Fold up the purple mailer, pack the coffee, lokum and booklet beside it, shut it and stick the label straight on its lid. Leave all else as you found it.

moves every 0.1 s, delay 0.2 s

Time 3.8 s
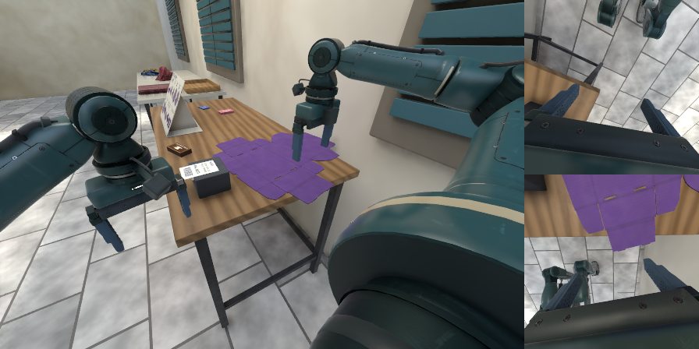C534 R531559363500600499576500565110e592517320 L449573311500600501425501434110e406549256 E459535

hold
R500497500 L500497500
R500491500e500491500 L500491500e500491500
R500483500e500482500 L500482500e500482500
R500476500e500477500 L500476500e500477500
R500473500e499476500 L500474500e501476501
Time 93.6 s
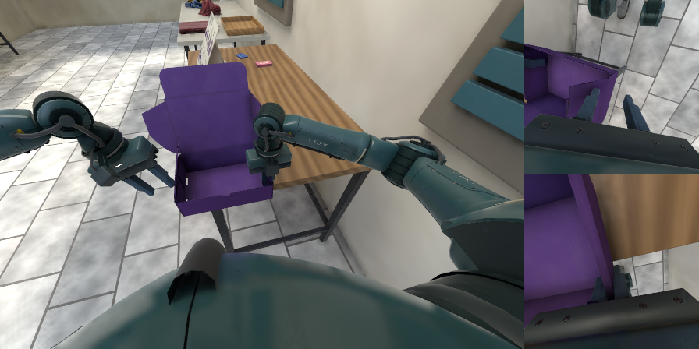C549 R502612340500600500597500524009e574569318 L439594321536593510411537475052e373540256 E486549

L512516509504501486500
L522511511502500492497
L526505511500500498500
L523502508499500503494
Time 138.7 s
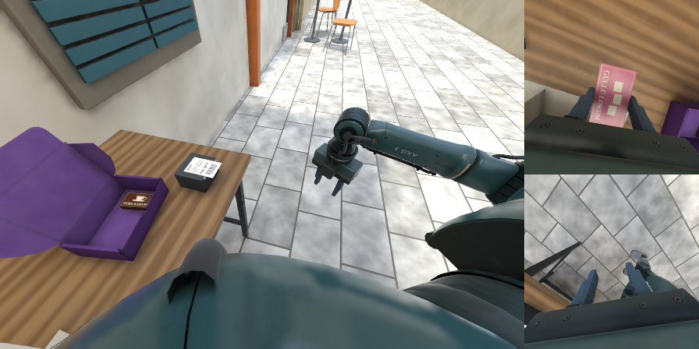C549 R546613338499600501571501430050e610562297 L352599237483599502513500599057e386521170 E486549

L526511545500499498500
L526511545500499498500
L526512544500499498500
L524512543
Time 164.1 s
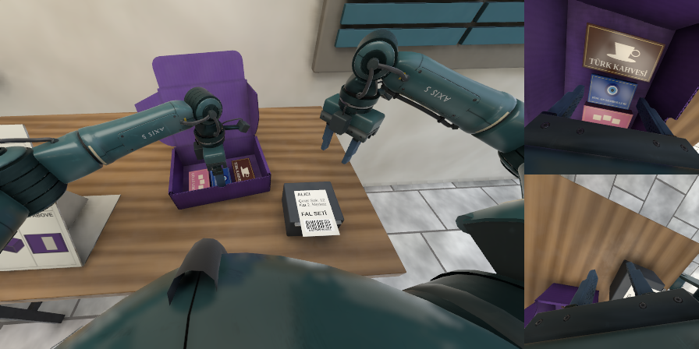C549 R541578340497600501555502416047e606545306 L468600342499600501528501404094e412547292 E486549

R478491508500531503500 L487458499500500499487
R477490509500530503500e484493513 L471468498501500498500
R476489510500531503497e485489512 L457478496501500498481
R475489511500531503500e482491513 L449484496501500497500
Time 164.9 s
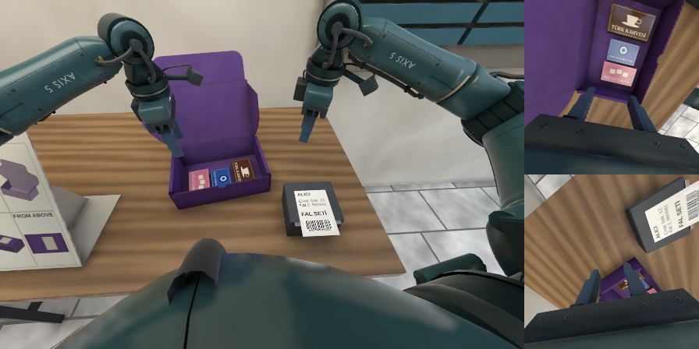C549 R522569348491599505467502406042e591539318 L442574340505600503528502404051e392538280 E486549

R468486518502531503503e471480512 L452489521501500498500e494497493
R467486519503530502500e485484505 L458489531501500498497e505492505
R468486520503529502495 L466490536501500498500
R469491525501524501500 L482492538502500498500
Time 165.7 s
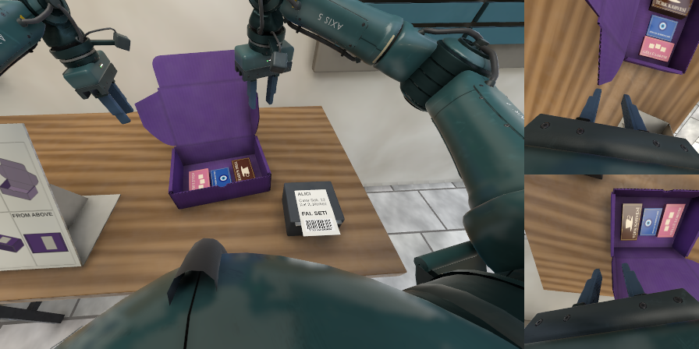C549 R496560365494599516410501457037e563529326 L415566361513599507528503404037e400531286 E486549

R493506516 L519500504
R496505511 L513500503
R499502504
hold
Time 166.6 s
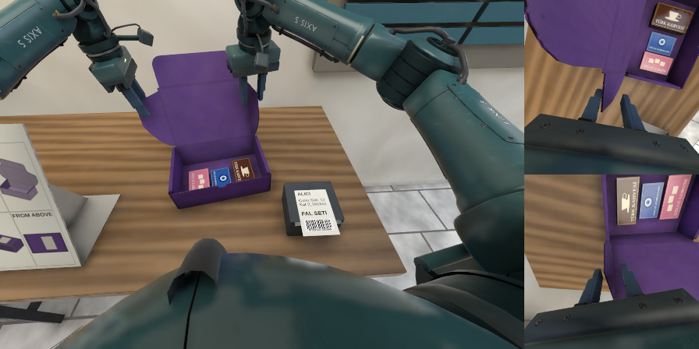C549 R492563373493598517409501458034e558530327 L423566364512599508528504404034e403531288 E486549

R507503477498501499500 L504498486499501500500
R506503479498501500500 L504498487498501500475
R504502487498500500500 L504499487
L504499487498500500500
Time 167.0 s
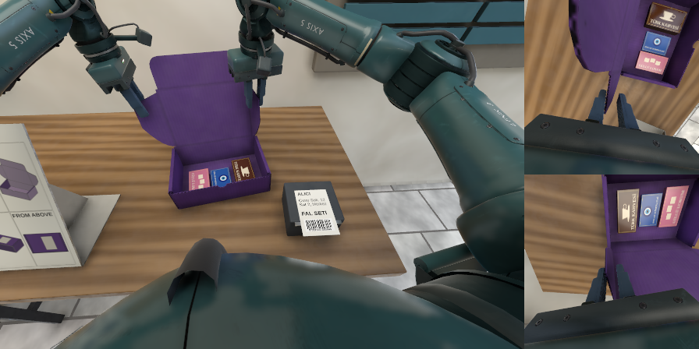C549 R495563366494599515409501459014e563531327 L425565359512599506527503404012e400531286 E486549

L502499492499500500500
hold
L500500500
R500500500500500500486
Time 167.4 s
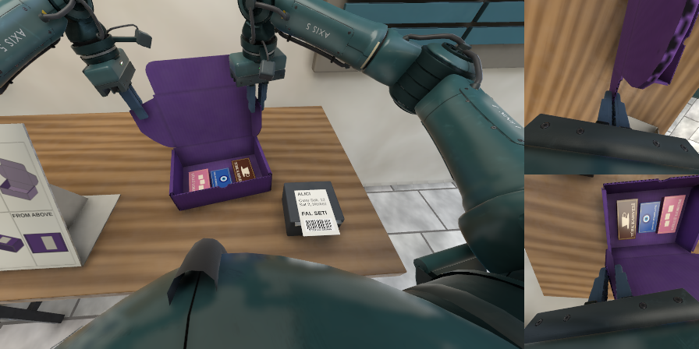C549 R495564364494599513409500459014e564531327 L426565355513599504527500404003e397532284 E486549

hold
hold
hold
hold
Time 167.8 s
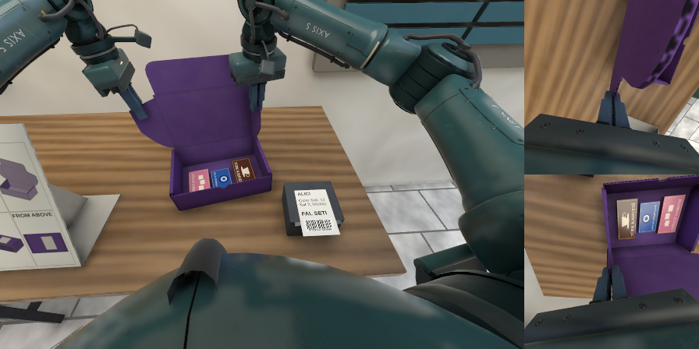C549 R496564364494599513409500459003e564531327 L426565355513599504527500404002e397532284 E486549

hold
L500500500500499500500
R499500499501501500500 L502499498501493500500
R499500498501502500500 L503499495501485500500
R499500498501503500500 L503499494501482500500
R499500498501503500500 L504499494501482499500
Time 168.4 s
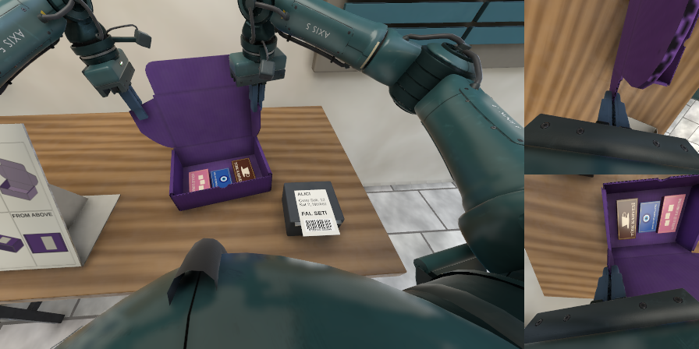C549 R495564363494599514408500460002e564531327 L426565354512599505534501406002e396532283 E486549

R499500498501503500500 L504499494501481499500
R499500498501502500500 L505499494502481499500
R499500498501502500500 L505499494502481499500
R499500498501503500500 L506499495501481499500
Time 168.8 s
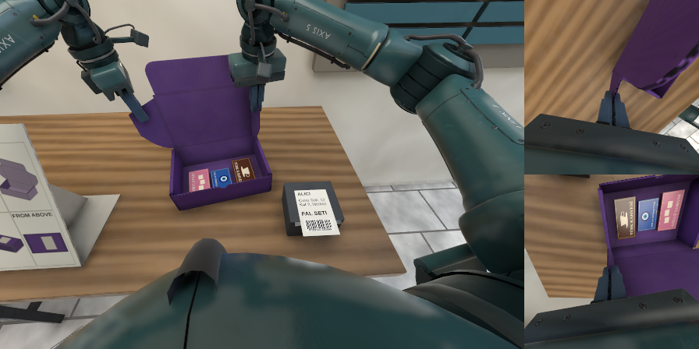C549 R495564363495599515406500465002e564531326 L427565352510599510558502419003e392533280 E486549

R499501498501503500500 L506500495502481499500
R499501498501502501500 L506500495502481499500
R499501498501502500500 L506500495502481499500
R499501498501503500500 L506500496501481499500
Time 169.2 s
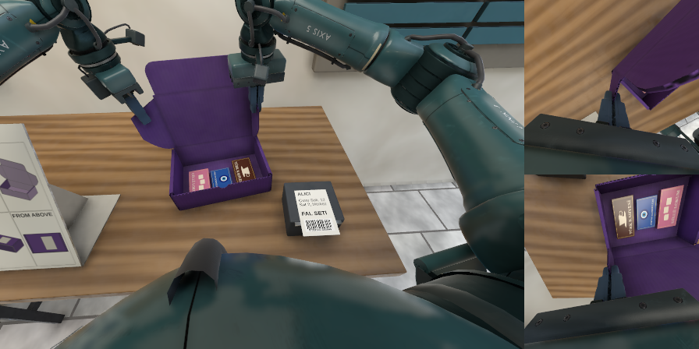C549 R495564362495598518405500469002e565531326 L429565349507599514579504438003e390534278 E486549

R499501498501503500500 L506500497502482498500
R499501498501503500500 L506500496502481499500
R499501498501503500500 L506499496502481499500
R499501498501502500500 L506500497502482499500
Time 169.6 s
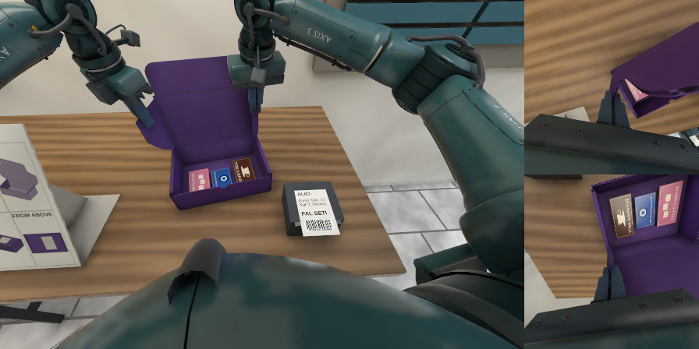C549 R495564361495598520404500473002e565531326 L432565347503598518593504462003e390534278 E486549

R500501498501502500500 L507500498502482498500
R500501498501503500500 L507500499502481498500
R500501498501503500500 L507500499501481499500
R499501498501503500500 L506500500501481499500
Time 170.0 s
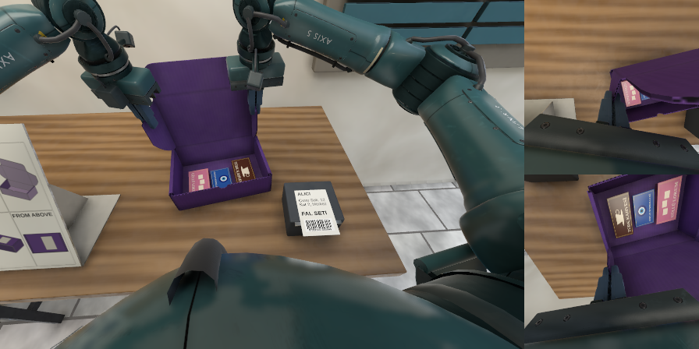C549 R495564360495598521403500477002e566531326 L434565346500598521599503489003e390534278 E486549

R499501498501503501500 L506500499502481499500
R499501498501503501500 L506500499502481499500
R499500499501503500500 L506499499502481499500
R500501498502503500500 L505500499503483499500
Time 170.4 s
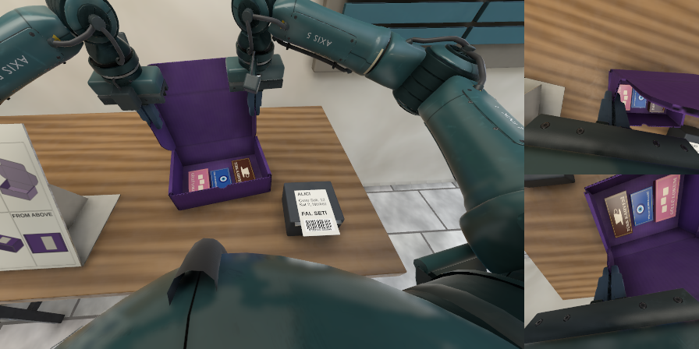C549 R494564360495597523402499482002e566532326 L437565345495597522598501517003e392534280 E486549

R503504494508500502500 L504503494508491501500
R505508489514498503500 L503507488514499504500
R506510486517498503500 L503509484517502505500
R505512484518498503500 L503511484517502505500
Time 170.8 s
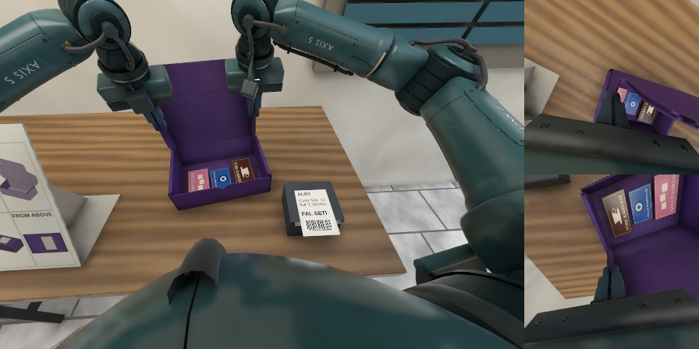C549 R495566358493595531401499483002e570533325 L440566343490595530594499535003e390536278 E486549

R505513485517498503500 L503512485517502505500
R505514486517498503500 L504512486517502505500
R505515488518498503500 L503513487517502506500
R505516488518498503500 L502513487517502506500
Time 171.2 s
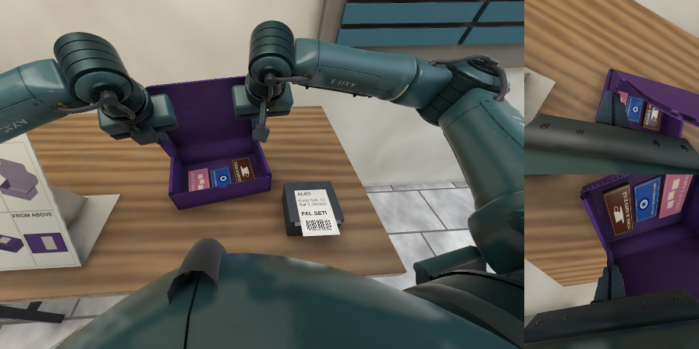C549 R497570351487583555402498479002e578537323 L441571337485583553595498531003e384540272 E486549

R504516489518498502500 L502515488517502506500
R503515490517498502500 L501514490516502505500
R502509494510499501500 L501508494510501503500
hold
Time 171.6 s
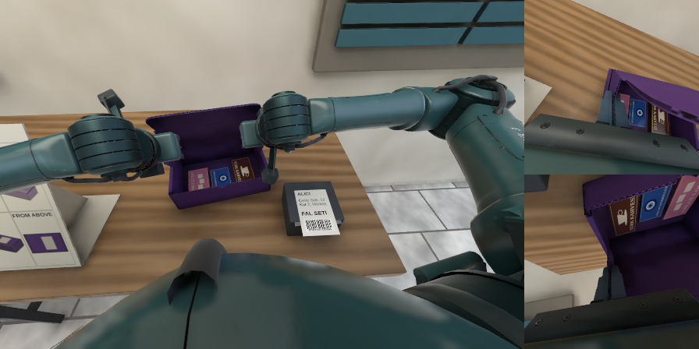C549 R499577346481564574403500475002e582544322 L442577331480565573596499528003e382546268 E486549

L500500500
hold
R500501500500500500514
R500501500500500500510
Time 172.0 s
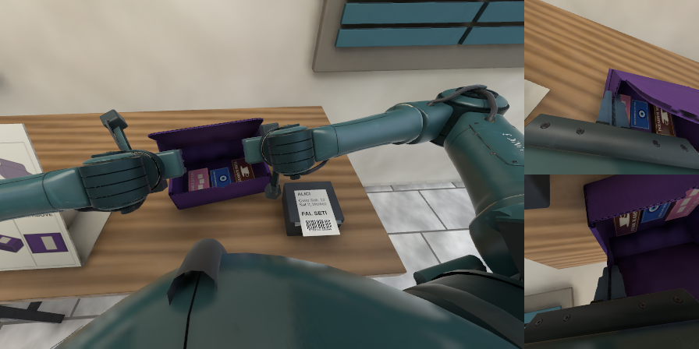C549 R499578345480560577403500475002e582544322 L442579330479561577596499527002e381547268 E486549

hold
hold
R500498499500501500512
R501493492500501501500e497495501
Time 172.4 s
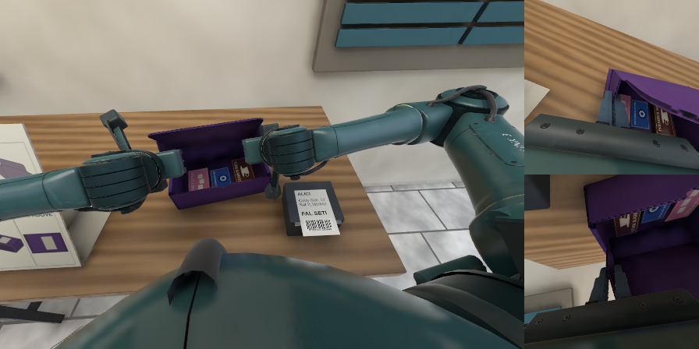C549 R499578345480560577403500475012e582545321 L442579330479561576596499527002e381547268 E486549

R504487485499501502511e500492500
R511485487491498505500e521490491 L500500500501500500500
R516486494481495508500
R519488501475492510500
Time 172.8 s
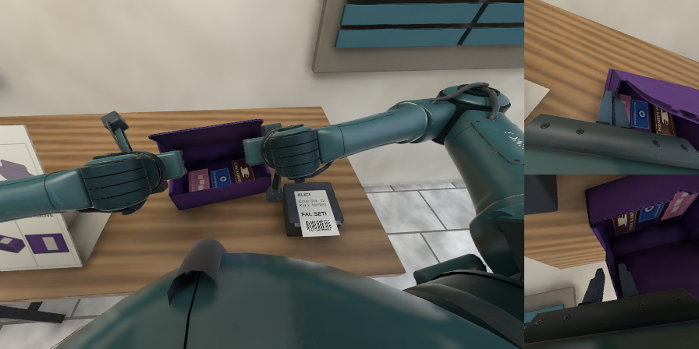C549 R501575340478563574403496475026e585543321 L442580330479561577596499527003e382548268 E486549

R518489507474492511500
R518489509473492512500
R517489508473492512503
R516489506473492513500
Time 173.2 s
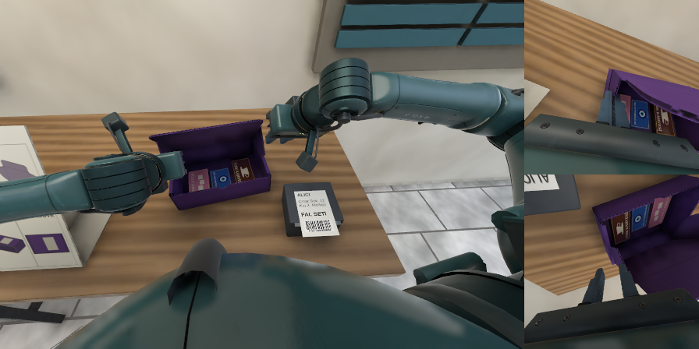C549 R509570342460581543409470471026e604539309 L442580330479561577596499527002e381548268 E486549

R515488504473493514504
R511489502473496515500
R505492499474498516500
R501493497474500516500
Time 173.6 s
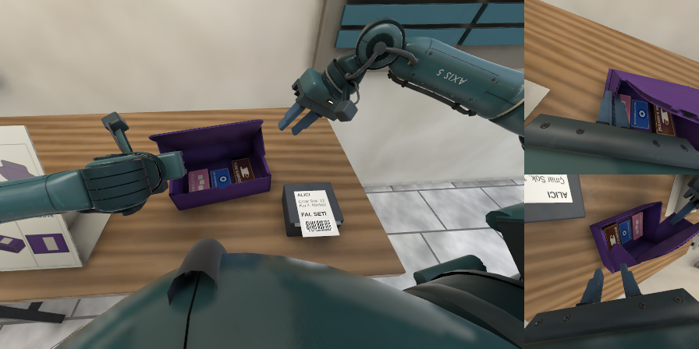C549 R515565345440580505421442480031e609540304 L442580330479561577596499527002e381548268 E486549

R498494496474502517500
R496495495475504517500
R495495495475505517505
R494494495475506516500
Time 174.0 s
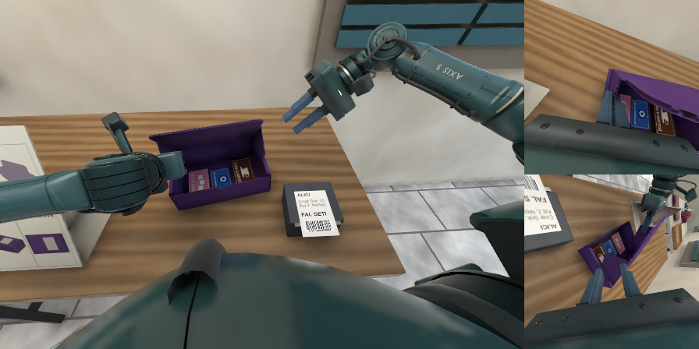C549 R515563343422560480438422509031e610545303 L442580330479561577596499527002e381548268 E486549

R493494496476506516503
R493494496476507517500
R493495496475507517500
R493495496476507517500
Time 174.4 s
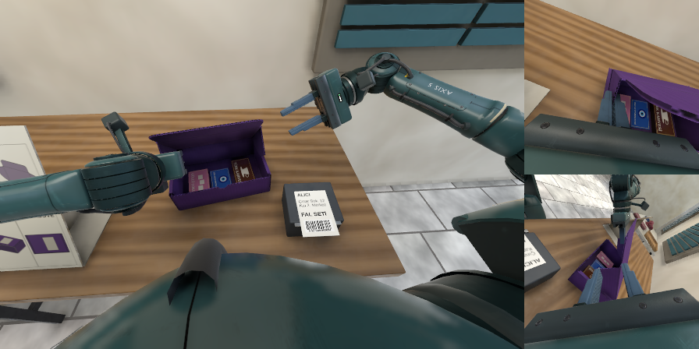C549 R512561341409529472461419543036e611550300 L442580330479561577596499527002e381548268 E486549

R493495496477506516500
R497497498486504510500
R499498499
hold
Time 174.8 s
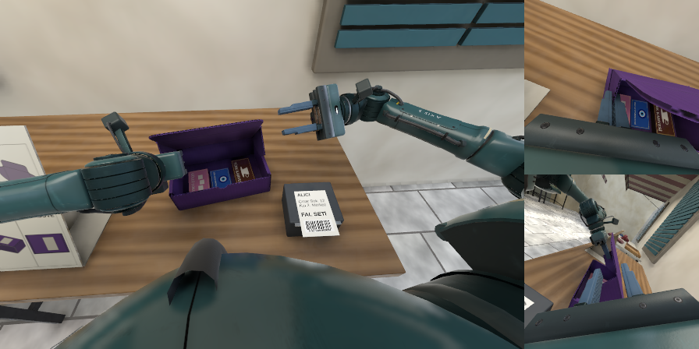C549 R509559340403501475481430569034e612556297 L442580330479561577596499527002e381548268 E486549

R500500499500500500500
R500501500500500500504
hold
R500500500500500500497
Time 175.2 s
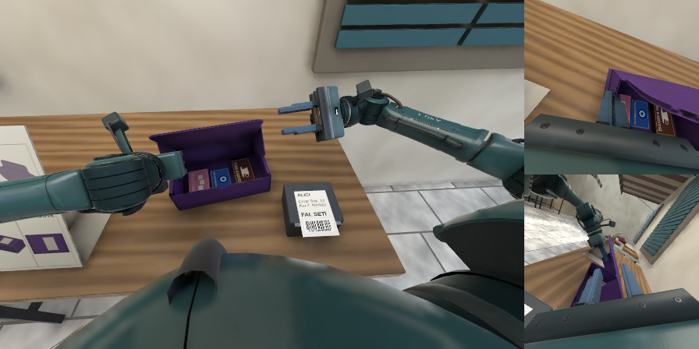C549 R509559340403501475482430569038e612556297 L442580330479561577596499527002e381548268 E486549

hold
hold
R483500496501498500494
R468499493502498500487e486506515
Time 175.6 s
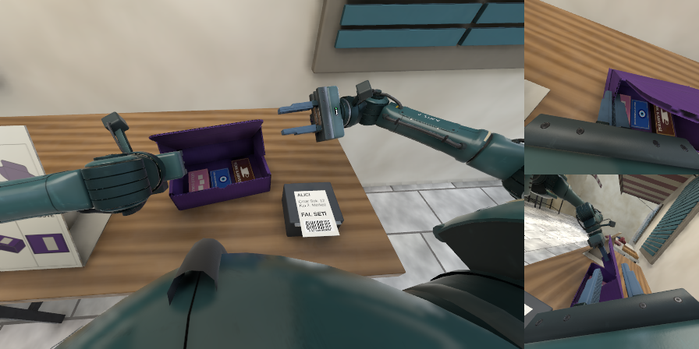C549 R509559340403501475482430569035e612556297 L442580330479561577596499527002e381548268 E486549

R464499492e485504516
R471500493500500500489
R482500494
R494500498
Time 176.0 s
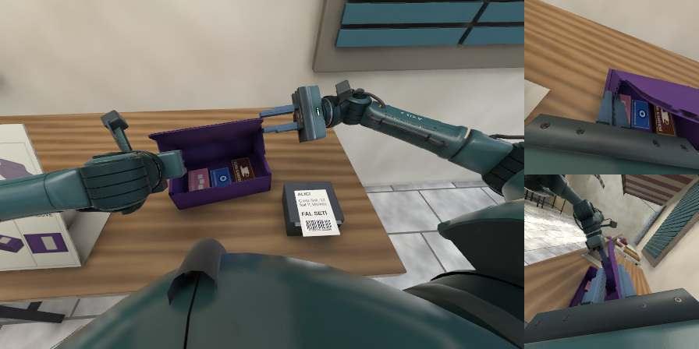C549 R496558336404501473481429568014e606557303 L442579330479561577596499527002e382547268 E486549

R500500500501500500500
R501500500501500500489
hold
R500500500
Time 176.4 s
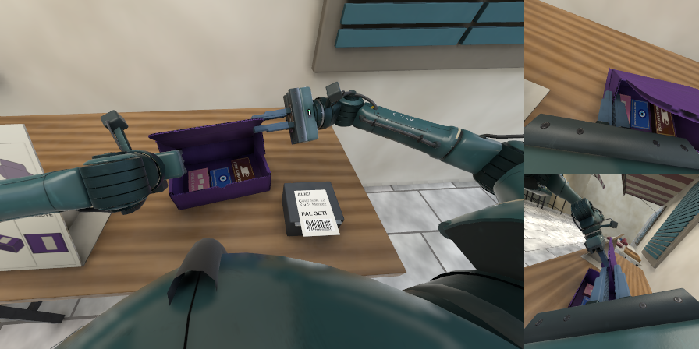C549 R494558336404501473481429568003e605558304 L442579330479561577596499527002e381548268 E486549

hold
L500500500500500500514
L499500499500499500510
L499498496500498500522
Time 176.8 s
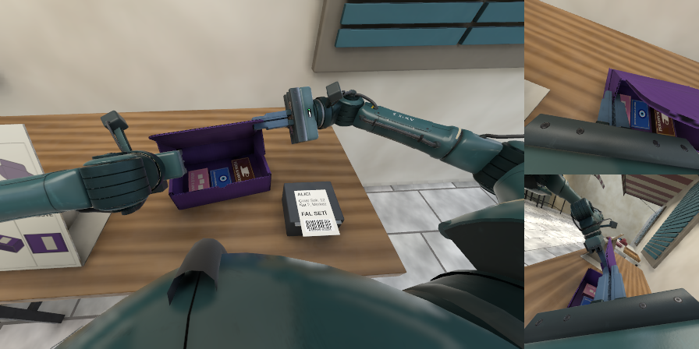C549 R494558336404501474481429568002e605558303 L442579330479561577596499527002e382548268 E486549

L502493489501498499500
R500501499501499500500 L502486483500498498508
R501504497507499502500 L493480481492500494500
R502507495515500504500 L481476481484502490504
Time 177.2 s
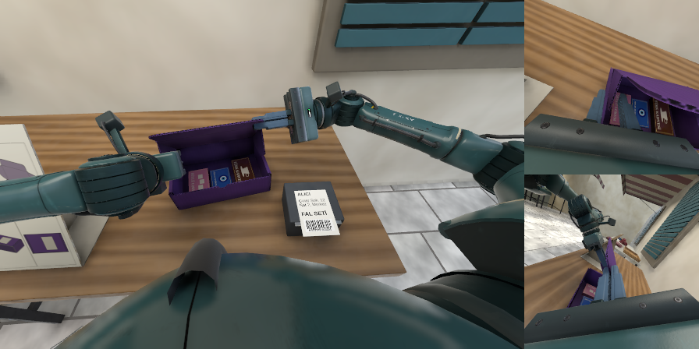C549 R494558336404501474481428567002e605558303 L442576326478561576596498529027e382547268 E486549

R502508494519500505500 L472475483479504487500
R502508494519500505500 L472476487478506486508
R501509495519500505500 L485479495482514488500e485485470
R501509495519500505500 L503486503488523491508
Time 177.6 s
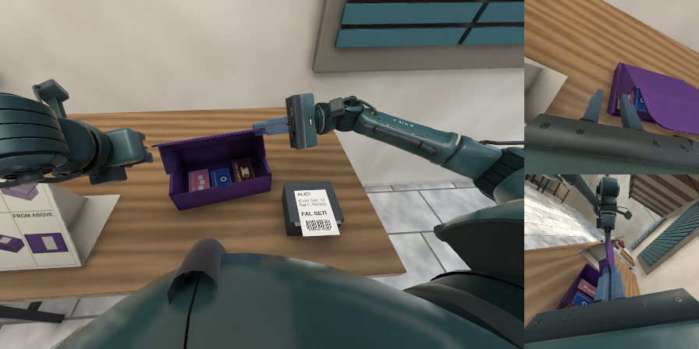C549 R495561334404500473486413548002e606561301 L432566319494582557596489526039e372539253 E486549

R501509495519500505500 L516493511494527494500
R500509496520500505500 L523499515499529496509
R500509497520500506500 L528500515502530497500
R501509498519500506500 L529500515502530498509
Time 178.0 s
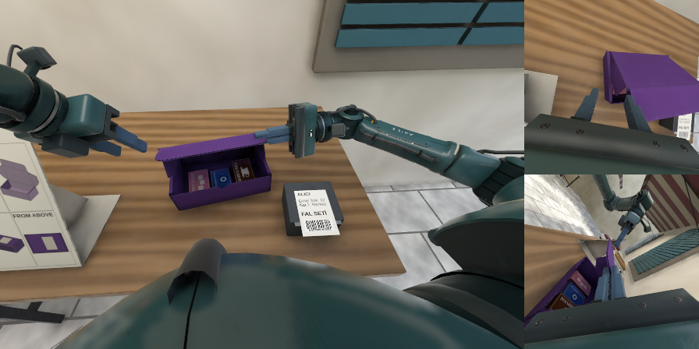C549 R496565332404500473493403522002e606564299 L437562323521587544598481491055e371538252 E486549

R501510498519500505500 L529500515502530498500
R501510498520500505500 L527500514503529497509
R500509497520500505500 L527500514503529497500
R500508498519500505500 L526500514502529498509
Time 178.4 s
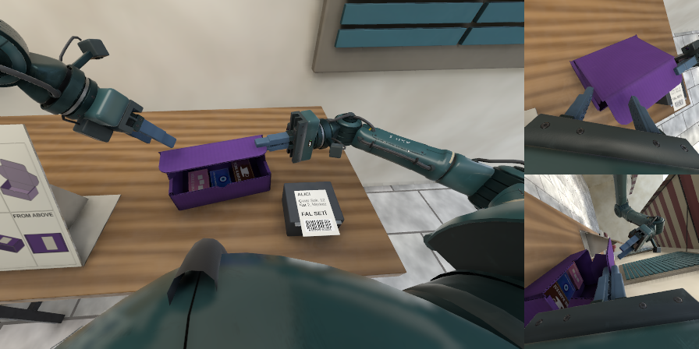C549 R496569331404500473501400494002e606568297 L450562329542585533583478449073e376541261 E486549

R499507499519500506500 L526499514502530498500
R499507501520500506500 L525498513503530497509
R499506502519500505500 L525498513503530497500
R499506503519500505500 L524500512502528498500
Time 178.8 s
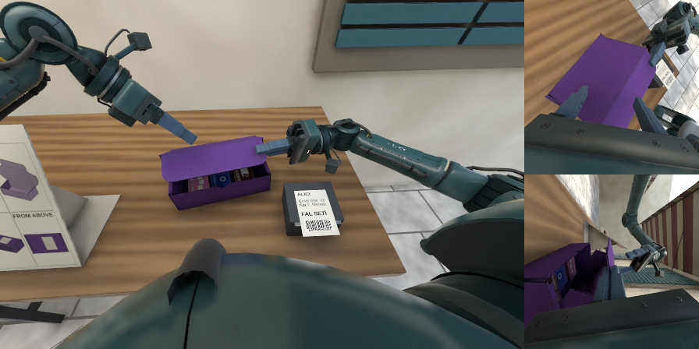C549 R496572331404500473509406467002e605571296 L461562335556582513552478418090e386544274 E486549

R500505503519501506500 L516500507502517499500
R500505503519501506500
R499504504519500505500
R499504505519500505500 L500500500500500500500
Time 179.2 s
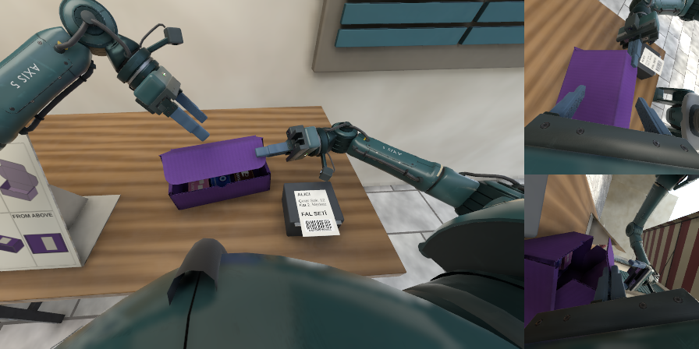C549 R495575332404500474516420443002e603575295 L468561339559581499528479406090e394544281 E486549

R499504504520500506500e496505501
R499504504518500505500e496505500 L500500500
R499502503511500503500e497504500
hold
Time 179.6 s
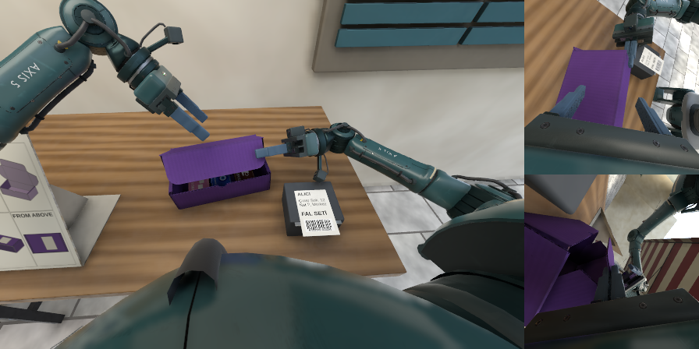C549 R495576334404500473521439423002e601577296 L468561339559581499528479406090e394544282 E486549

R500500499501500501500
hold
hold
L518511502502499500500
L536523503504499501503
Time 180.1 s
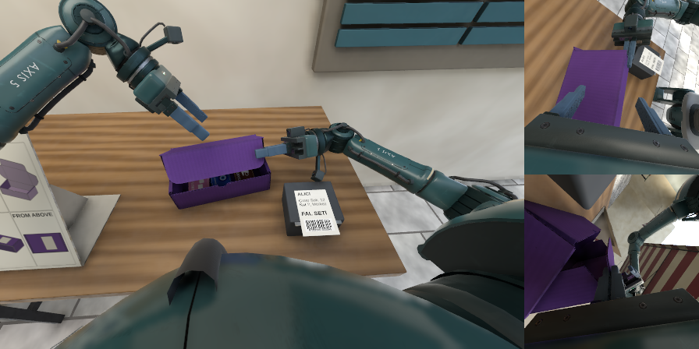C549 R495576334404500473522442421002e601577296 L468561339559581499528479406090e394544282 E486549

L538528499505500502500
L528526496506500502493
L515518495506500501500
L505511496506500501489
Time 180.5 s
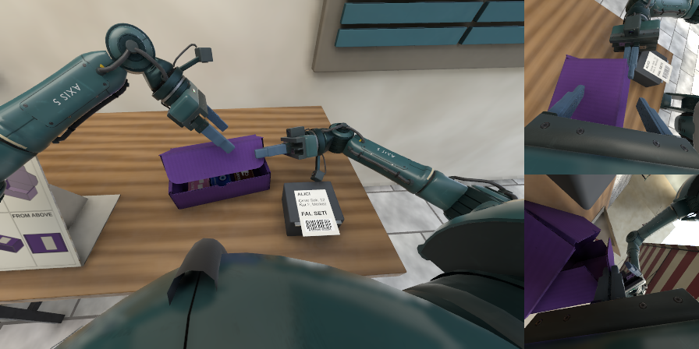C549 R495576334404500473522442421002e601577295 L482572339557582506529486405089e399549284 E486549

L500507499508500502500
L499505502510500503491
L499504504509500503500
R500499500501500500514 L499504504505500502500
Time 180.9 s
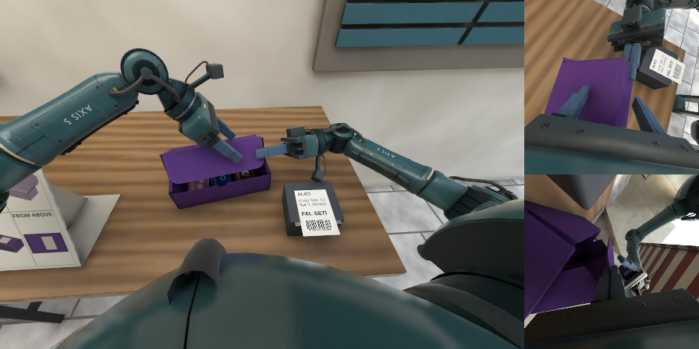C549 R495576334404500473522442421002e601578295 L483575338555582516529499404070e397550283 E486549

R500499501501500500512 L499502503
hold
hold
R503500501
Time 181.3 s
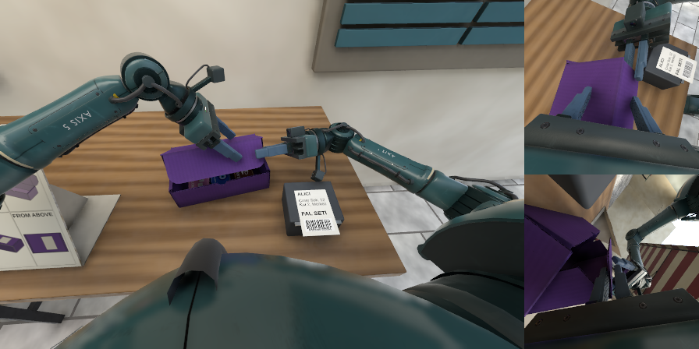C549 R495576334404500473522443421014e601577296 L483575339554582519529503404070e397550282 E486549

R517499506499500500500
R531499513499500499497
R528503527505498498507
R514508539513496496506
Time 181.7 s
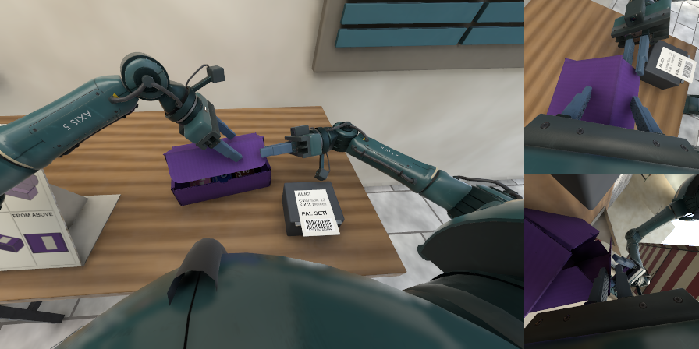C549 R501576337404501473521442421012e603576294 L483575339554582519529503404070e397550282 E486549

R499514548520495494500
R490516549523495493500
R486516551525494493500
R486516550525495493492
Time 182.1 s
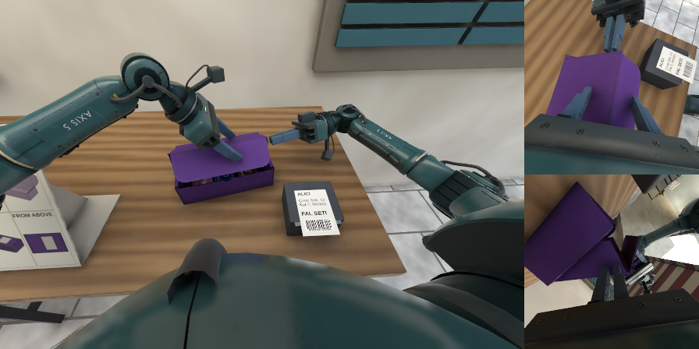C549 R503580356406515469524462411008e591574307 L483576339554582519529503404070e397550282 E486549

R486515549525495493500
R485514545523496494500
R477515528516497495500
R466518509509498497500
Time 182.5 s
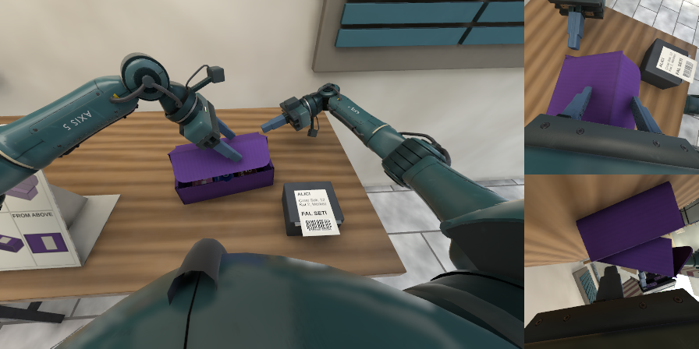C549 R497586376411533470530493405000e569565321 L483576339554582519529503404070e397550282 E486549

R461519495504500498500
R461519488
R466521483
R475516483500500499500
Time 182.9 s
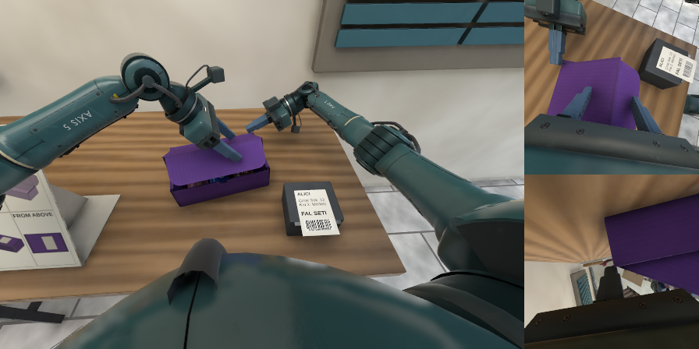C549 R482592377412538472531500405000e558565322 L483576339554582519529503404070e397550283 E486549

R487514487
R494510493
hold
hold
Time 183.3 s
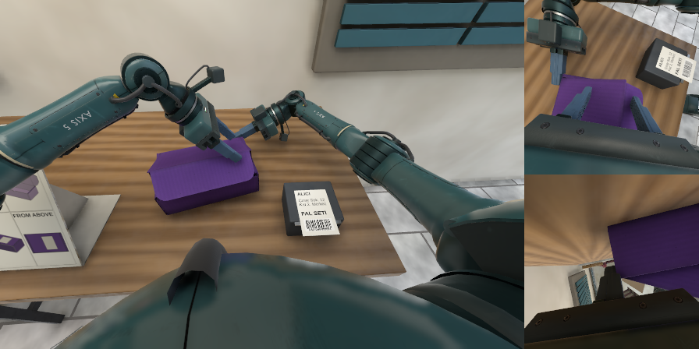C549 R476594373412538472531501405000e558569321 L483576339554582519529503404070e397550282 E486549

hold
hold
R498507501501498495500 L500498502493499498504
R496508504502497491500 L499495502485498495500
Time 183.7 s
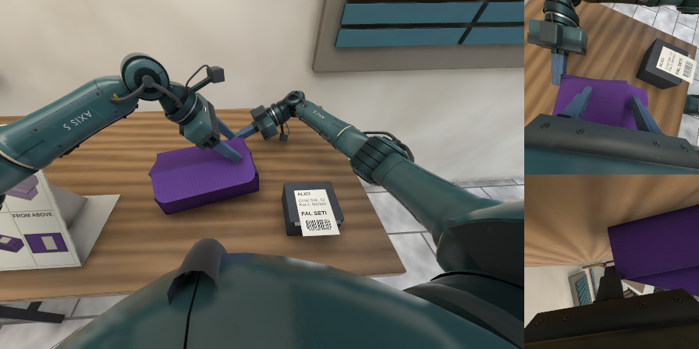C549 R476595373412538472531501405000e558569321 L483576339554582519529503404070e397550282 E486549

R491506502502498493500 L499493502482498494500
R488502499 L500493501482499494500
R487501496 L501493502482499495500
R486501495 L500494502483498495512
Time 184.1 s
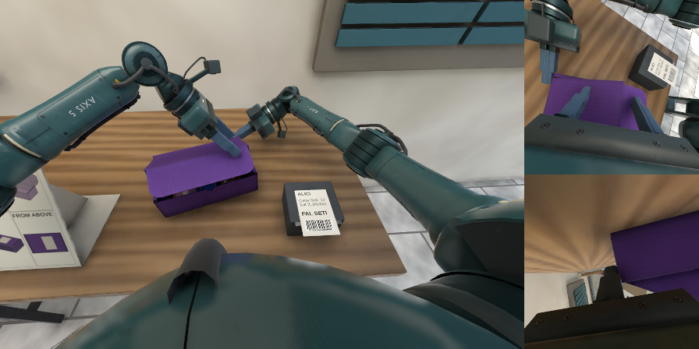C549 R473597373417546470534500406000e553565322 L482573340560580500531477407074e401550285 E486549

R486500494 L497495498487498496500
R487500495 L493496493493499498518
R492500495 L491498489500499500500
R497501494 L491500488505500501500
